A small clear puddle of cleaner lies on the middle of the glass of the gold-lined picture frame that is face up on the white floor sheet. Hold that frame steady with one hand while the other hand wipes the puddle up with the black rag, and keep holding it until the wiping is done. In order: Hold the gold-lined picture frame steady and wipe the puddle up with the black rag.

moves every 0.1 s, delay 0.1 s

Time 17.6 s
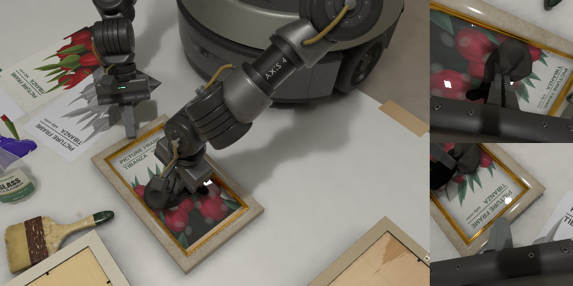C552 R450686399508586450401500483000e464602490 L478689364480598506430481569004e541588379

L515504485
L511504490
L506504494
hold
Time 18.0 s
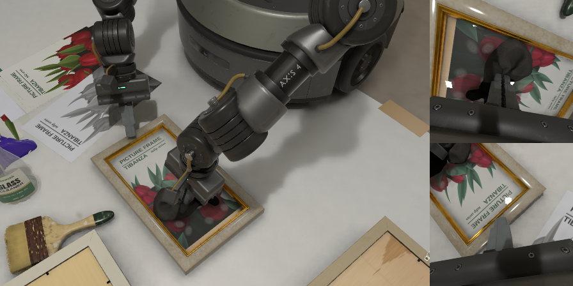C552 R450686399508586450401500483000e464602490 L483689359480598506430481569004e545588376

hold
hold
L501492499
L503481497
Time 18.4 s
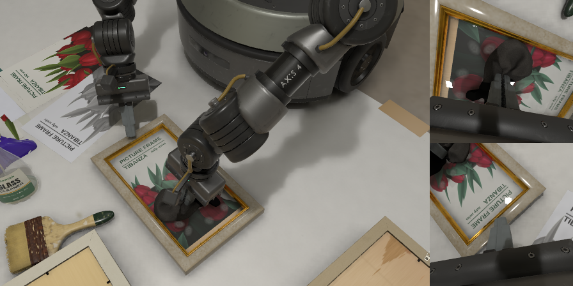C552 R450686399508586450401500483000e464602490 L483689359480598506430481569004e545588376

L510469489498499499500
L518464482497497498500
L527470471495496498500
L534482464495496498500
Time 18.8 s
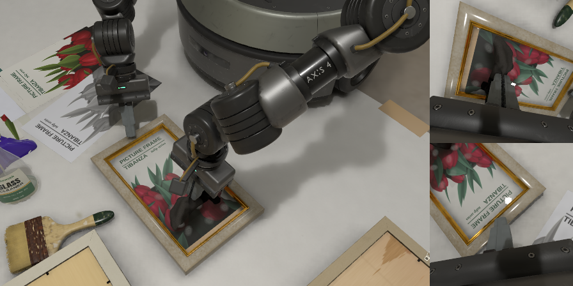C552 R450686399508586450401500483000e464602490 L488675353481598502428485568004e556587370

L539493460495496498500
L541499459495495498500
L541502458494495497500
L540505459494496497500
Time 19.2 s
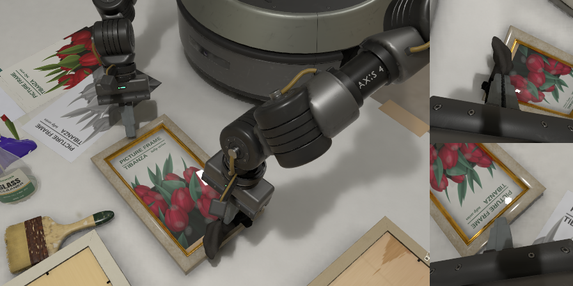C552 R450686399508586450401500483000e464602490 L505672337484598493424492564004e569584364

L537515462494496498500
L534526466495496498500e508497498
L523534477497497499500e494502502
L512536486
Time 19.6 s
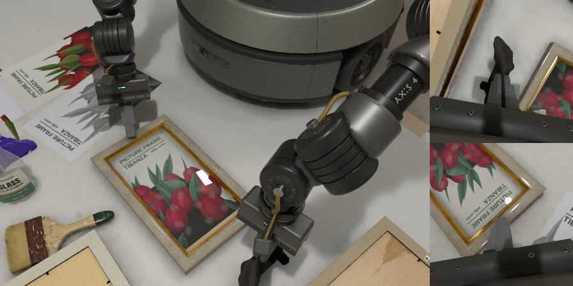C552 R450686399508586450401500483000e464602490 L519678322488598485420499560004e575582361

L505531495
L502521498499500499500
L500511499
hold
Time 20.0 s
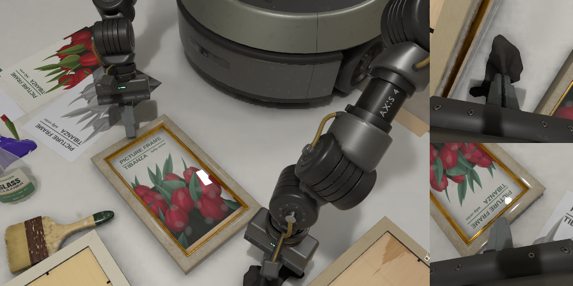C552 R450686399508586450401500483000e464602490 L522689319488598484420500559004e568584364

hold
hold
hold
hold
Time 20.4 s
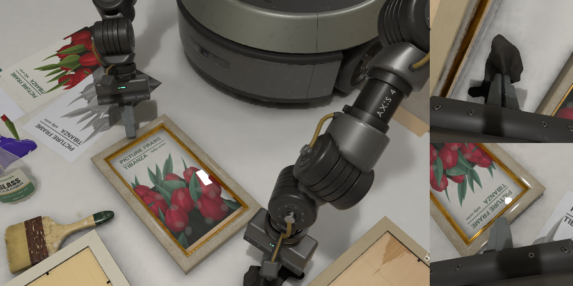C552 R450686399508586450401500483000e464602490 L522689319488598483420501559004e567584364

L500503500
hold
hold
hold
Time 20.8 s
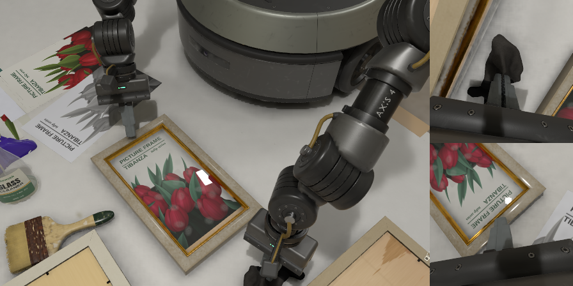C552 R450686399508586450401500483000e464602490 L522689319488598483419501559004e567584364

hold
R500500500 L500502500500500500531
R500495501500500500514 L500502500500500500540
R500487502500500500506 L500501500500500500540
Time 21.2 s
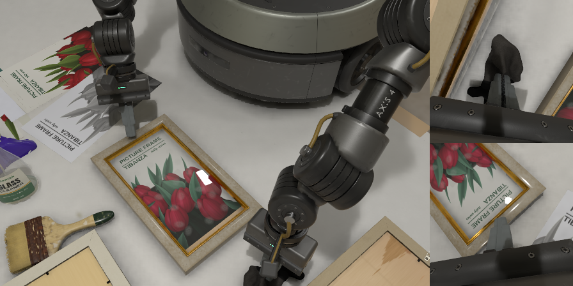C552 R450686399508586450401500483000e464602490 L522690319488598483420501559004e567584364

R499483503500500500516 L500499500500500500540
R499481504 L501493501500500500534
R498481506500500500523 L502484503
R499482508 L503473505
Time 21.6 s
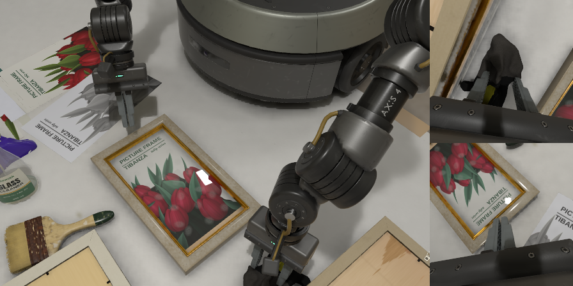C552 R450677401508586450401500483017e465605497 L522686320488598483420501559056e572583363

R498482509500500499525 L505465506
R498484509 L505463506
R498486508500500500513 L504467506
R499491506 L502476504
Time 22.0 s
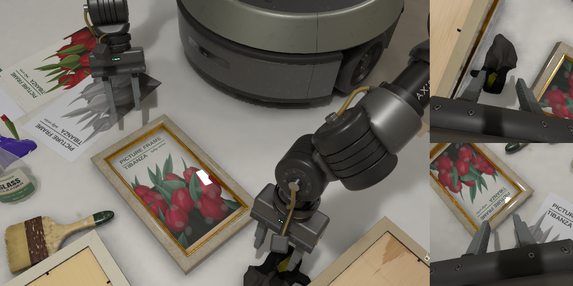C552 R449670404508586450401500483049e466606500 L524673322488598483420501559056e582581361

R500495504 L502485502
R500498501 L501494501
hold
hold
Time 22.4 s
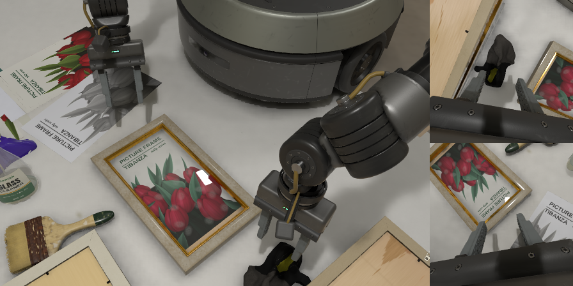C552 R449667405508586450401500483056e466607503 L524666323488598483420501559056e586578359

hold
hold
hold
hold
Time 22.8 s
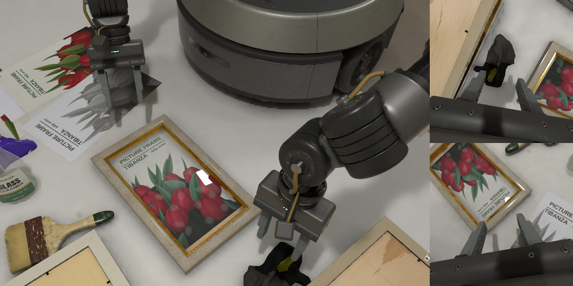C552 R449667405508586450401500483056e466607502 L524666323488598483420501559056e586578359

hold
hold
hold
hold
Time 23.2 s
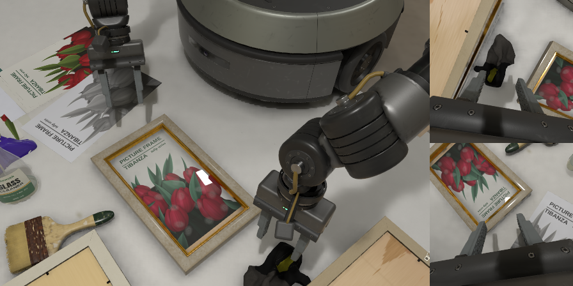C552 R449667405508586450401500483056e466607502 L524666323488598483420500559056e586578359

hold
hold
hold
hold
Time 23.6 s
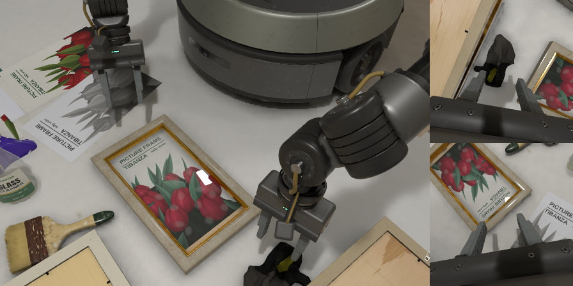C552 R449667405508586450401500483056e466607502 L524666323488598483420500559056e586578359

hold
hold
hold
hold
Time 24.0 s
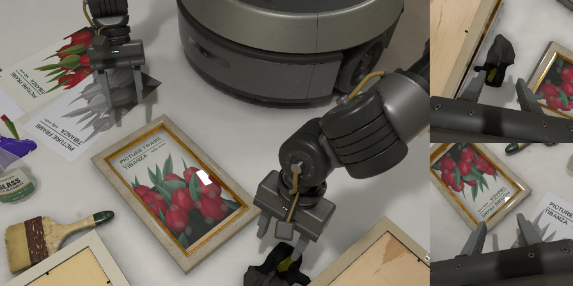C552 R449667405508586450401500483056e466607502 L524666323488598483420500559056e586578359

hold
hold
hold
hold
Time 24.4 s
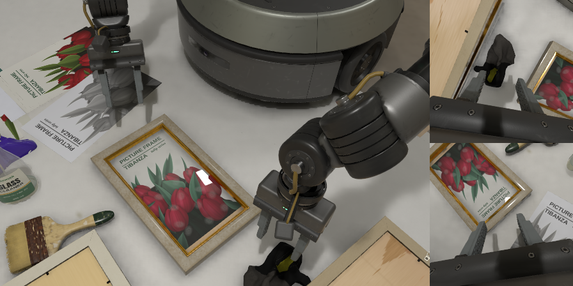C552 R449667405508586450401500483056e466607502 L524666323488598483420500559056e586578359

done
